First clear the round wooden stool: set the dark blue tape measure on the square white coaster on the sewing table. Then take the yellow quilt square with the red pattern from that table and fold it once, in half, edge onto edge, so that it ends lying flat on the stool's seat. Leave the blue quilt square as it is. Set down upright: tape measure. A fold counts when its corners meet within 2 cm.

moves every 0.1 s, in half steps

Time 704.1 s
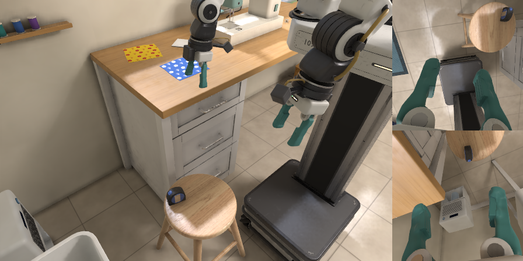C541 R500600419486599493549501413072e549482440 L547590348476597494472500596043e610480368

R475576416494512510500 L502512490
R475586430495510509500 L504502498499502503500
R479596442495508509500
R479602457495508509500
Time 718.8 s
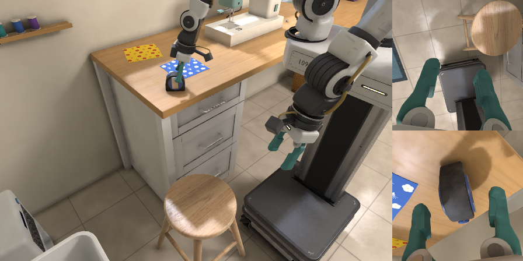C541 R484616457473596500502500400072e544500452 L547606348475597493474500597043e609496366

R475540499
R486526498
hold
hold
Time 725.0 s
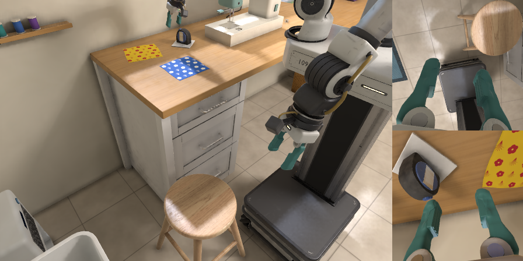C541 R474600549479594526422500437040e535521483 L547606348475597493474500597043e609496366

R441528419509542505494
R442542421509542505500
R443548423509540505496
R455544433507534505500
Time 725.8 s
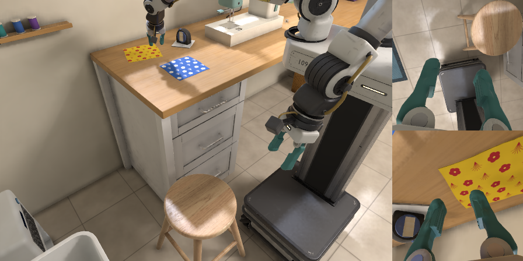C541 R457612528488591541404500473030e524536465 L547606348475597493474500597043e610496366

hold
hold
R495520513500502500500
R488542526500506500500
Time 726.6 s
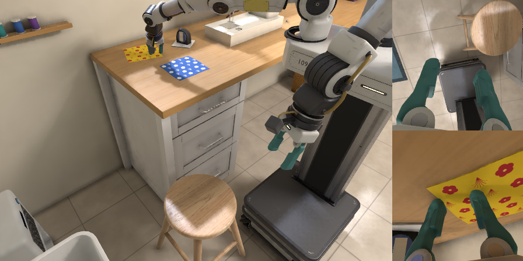C541 R455625532490591541403500476030e524552473 L547605348475597493474500597043e610496366

R503516501
hold
hold
hold
R504502500500502500490
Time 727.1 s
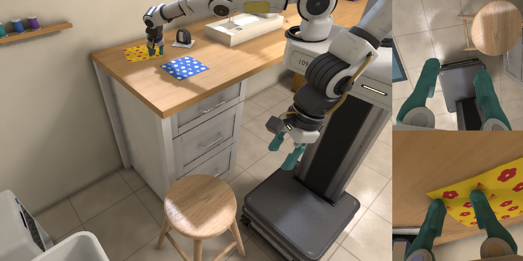C541 R455626532490591541403500476030e525554474 L547606348475597493474500597043e609496366

R504502500500502500490
R504502500500500500490
hold
R500500500498500501490
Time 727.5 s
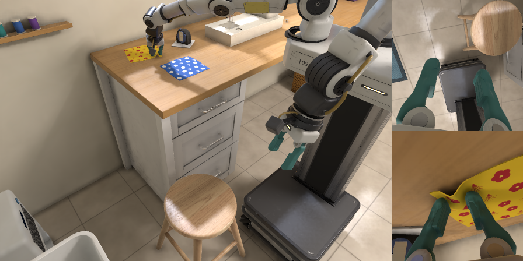C541 R455627532490590542403500476020e525554474 L547606348475597493474500597043e609496366

R499500498498500501490
R499500498500500500494
R501500497500500500495
R500498500
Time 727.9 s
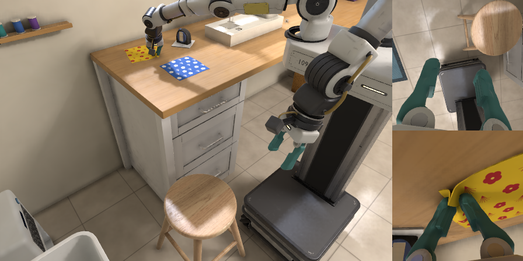C541 R454627532490591541403500476005e525556474 L547606348475597493474500597043e609496366

hold
R500498500
R501496497
R503478496501500502490
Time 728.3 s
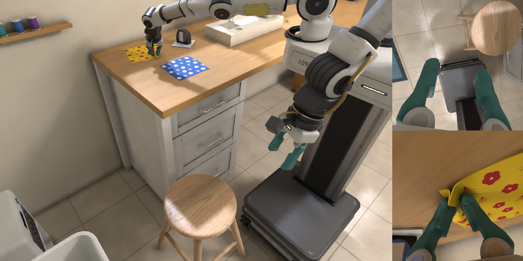C541 R454627532490591541403500476005e525557475 L547605348475597493474500597043e609496366

R506456495499500503500
R506432488498500505500
R503422483495500509500
R500412478494498512500
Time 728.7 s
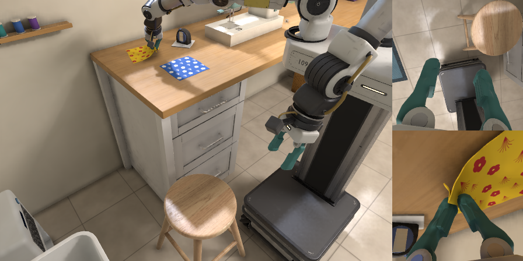C541 R454617530487591540403496476002e524544470 L547606348475597493474500597043e610496366

R501408475494498512500
R502402472495498513500
R505400469494498514500
R510394464494498514500
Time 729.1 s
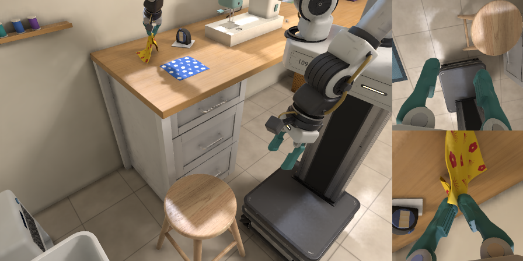C541 R454599525478590536404487475002e527526464 L547606348475597493474500597043e609496366

R514390460494498514500e534418464
R516390459493500512500e538426464
R516396459494500512500e540432472
R513412467495500509500e538446482
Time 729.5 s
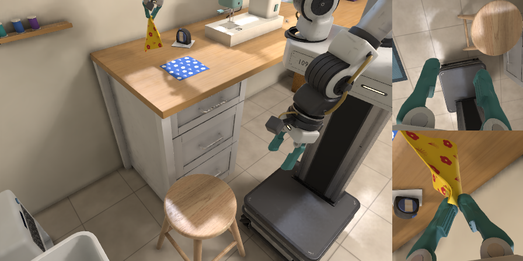C541 R456579518469589532406477475002e534511458 L547606347475597493474500597043e609496366

R510432475497498508500e530460488
R506460486e516480492
Re505494497
hold
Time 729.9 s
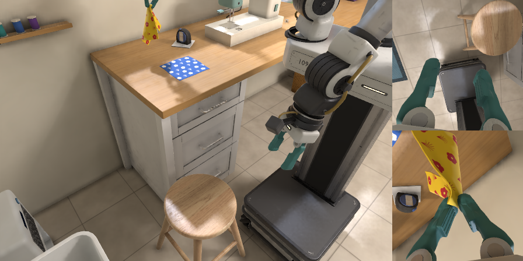C541 R457570514466589531407473474002e538505456 L547605348475597493474500597043e609496366

R503498501
hold
hold
hold
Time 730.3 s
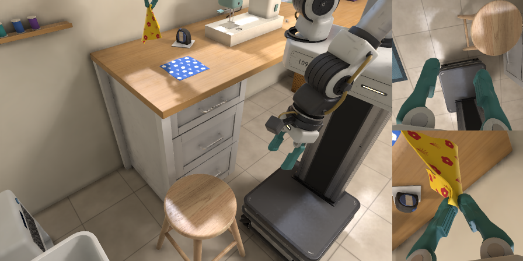C541 R457570514466589531407474474002e538505456 L547605348475597493474500597043e610496366

R504498500498500501500
hold
hold
R502496499
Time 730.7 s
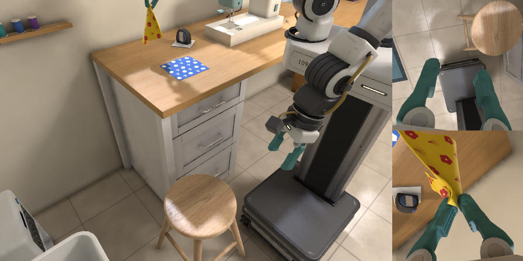C541 R457570514466589530407473475002e538505456 L547605348475597493474500597043e610496366

R508496485
R519498457496500497500
R533500426493500495500
R545500399492500493500
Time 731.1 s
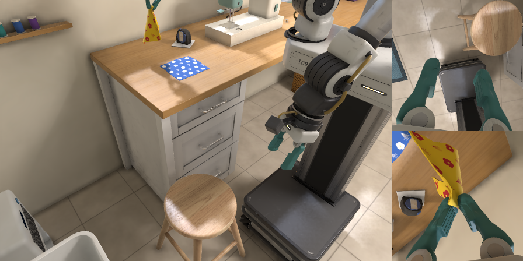C541 R460570508467590529407474475002e541502452 L547605348475597493474500597043e610496366

R550500387489500492500
R552500382489500492500
R552502382489500490500
R552502382489502490500
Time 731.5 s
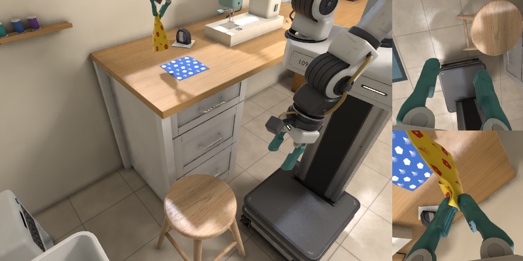C541 R469571486471593523406477477002e551495444 L547606348475597493474500597043e609496366

R551502380489502490500
R553502379489500490500
R553502379489500490500
R554502381488500493500
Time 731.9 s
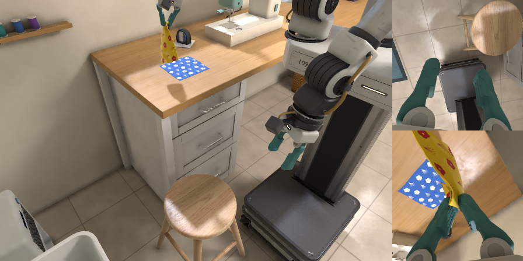C541 R478572463477596516404480478002e561490439 L547606348475597493474500597043e609496367

R552502382488500493500
R552502382489500490500
R552504382489500490500
R552510382489500490500
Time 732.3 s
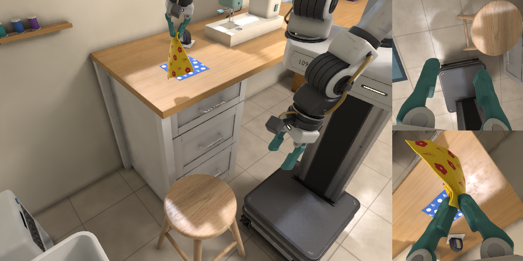C541 R487573441482598509403484480002e568488437 L547605348475597493474500597043e609496367

R550518387488500493500 L500502504499502503500
R548528393487500491500 L499510512498502510500
R544538401489500492500 L498516519498504514500
R539548410489500492500 L498520523497504517500
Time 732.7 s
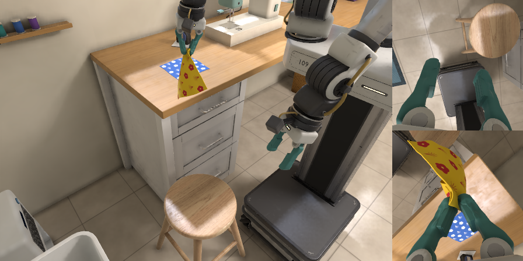C541 R496578420487599502403488481002e570488433 L547607349470595493475499597043e609496367

R535554416488500493500 L495522527496506520500
R534560424488500493500 L494526529495506522500
R533564426488500493500 L495528531495508522500
R532566429489500492500 L496530533496508524500
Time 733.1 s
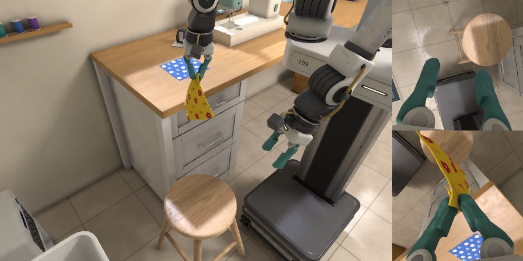C541 R502590405492600496402492482002e567492426 L546613355458590492479499598043e606498367

R532566429488500494500 L494528534496508524500
R532568427488500494500 L494528534496508524500
R532568429488500494500 L495528531496506524500
R532568429488500493500 L496528533496506524500
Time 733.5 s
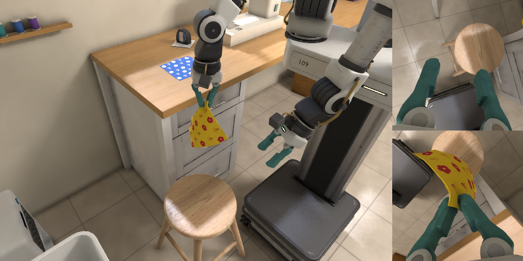C541 R508603391497599489402495482002e563498419 L544618361444582492485499599043e601502368

R532566427488500493500 L495526531497506521500
R530566428488500493500 L495522527496506520500
R528562433490502494500 L495520522497506517500
R526552443491502495500 L498518519498504514500
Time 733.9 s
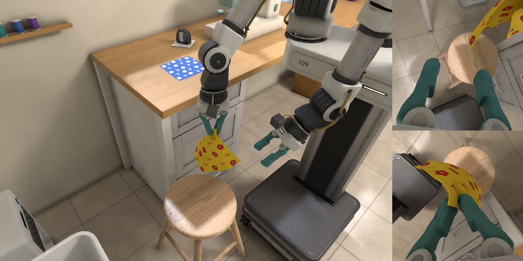C541 R513616378502598483402499483002e558506412 L543623366433574493488500599043e595508368

R520536459492500497500 L499512516499504512500
R510518480
R504504494497500499500
hold
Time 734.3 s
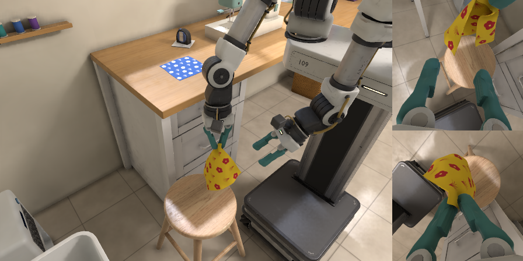C541 R515621372504598480401500483002e557509410 L542625368429570493490499600043e593511368

hold
hold
hold
hold
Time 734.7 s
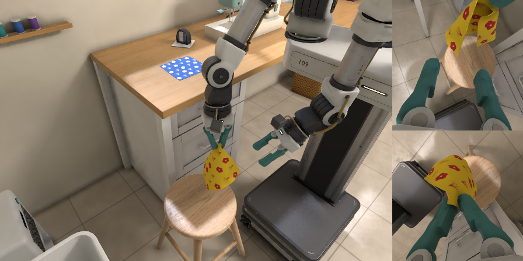C541 R515621372504598480401500483002e556510410 L542625368429571494490499600043e593511368

hold
hold
hold
hold
